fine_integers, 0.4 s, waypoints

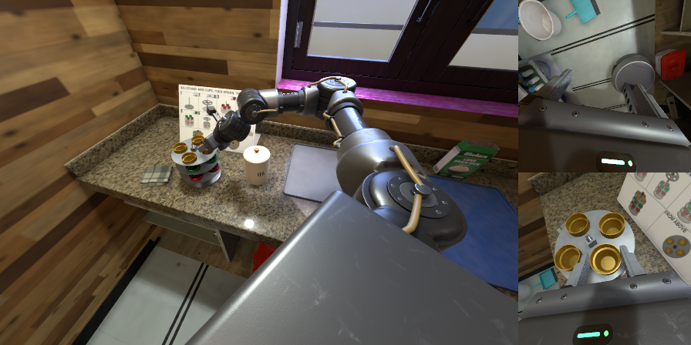R 648 -275 177, 74 20 -64, 26 -96 0, 54. L 338 458 242, 0 0 -100, 0 -100 0, 110. Base. Head -43 47. Camera 109 -55 599, 50 -47 -73, -68 -73 0
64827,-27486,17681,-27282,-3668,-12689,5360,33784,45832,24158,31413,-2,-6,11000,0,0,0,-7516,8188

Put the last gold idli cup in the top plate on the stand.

64827,-27486,16681,-27260,-3669,-12719,4360,33745,45925,24073,31413,-1,-1,11000,6,-3,-3,-7496,8198
